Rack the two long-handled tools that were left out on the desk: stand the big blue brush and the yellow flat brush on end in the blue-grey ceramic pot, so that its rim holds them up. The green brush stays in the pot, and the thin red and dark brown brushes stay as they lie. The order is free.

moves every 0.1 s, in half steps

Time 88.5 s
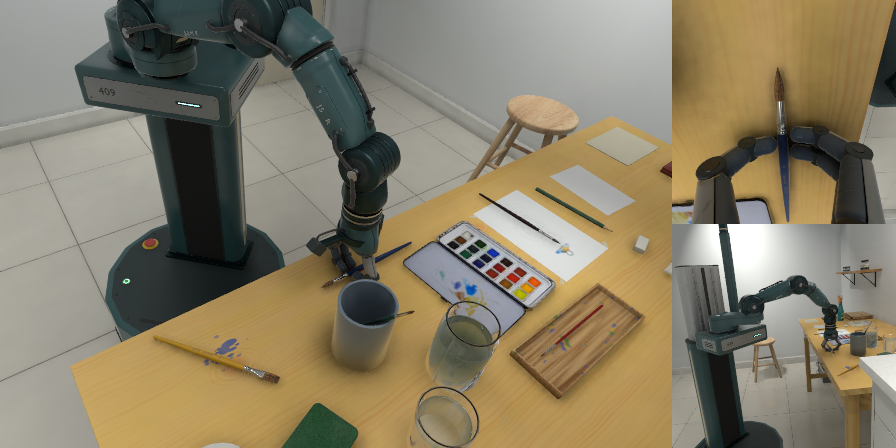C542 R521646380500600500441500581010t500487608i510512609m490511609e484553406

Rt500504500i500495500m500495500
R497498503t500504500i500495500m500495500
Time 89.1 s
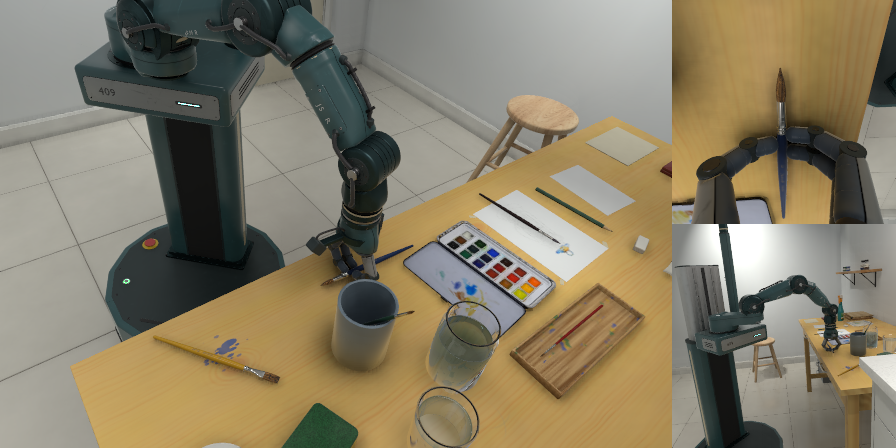C542 R521645380500600500441500581006t500488608i510508609m490508609e484552406

R497496503i500497499
hold
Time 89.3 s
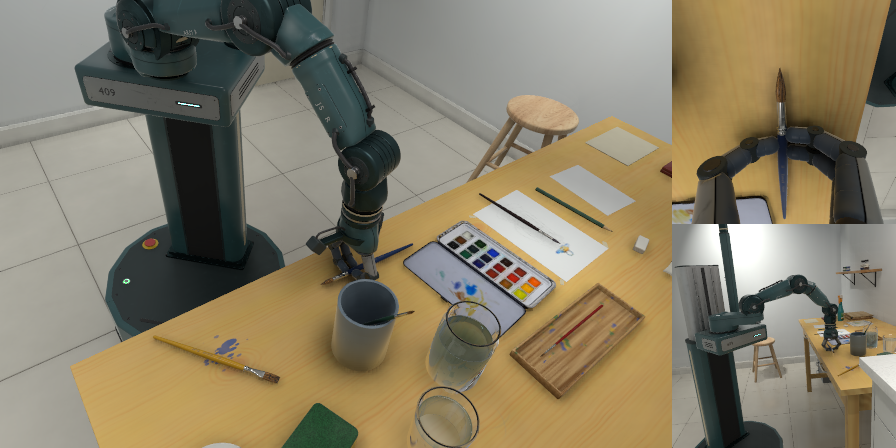C542 R521645380500600500441500581005t500488608i510508609m490508609e484552406

hold
R499488501
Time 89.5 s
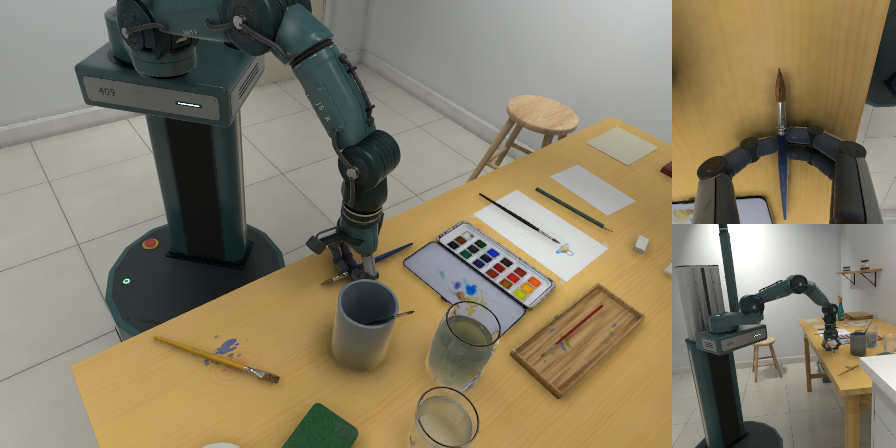C542 R521645380500600500441500581005t500488608i510508609m490508609e484552406

R499478501500502500500
R499464501500510497500
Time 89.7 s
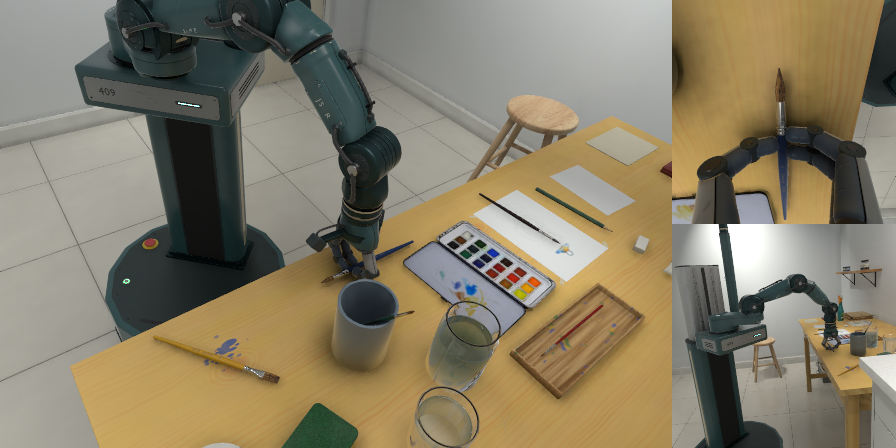C542 R521643380500600500441500581005t500488608i510508609m490508609e483550406

R497452500500522492500
R497440497501538484500
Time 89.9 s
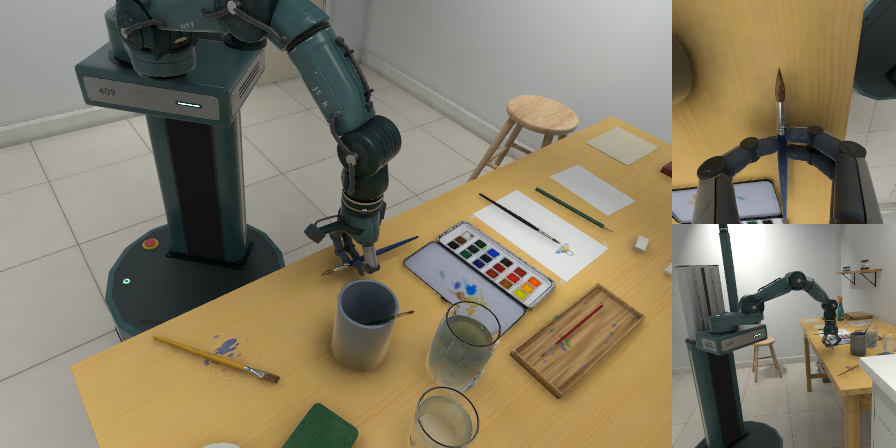C542 R521638379503600500448502585005t500488608i510508609m490508609e481546407

R498432493502554477500
R498430490505564474500
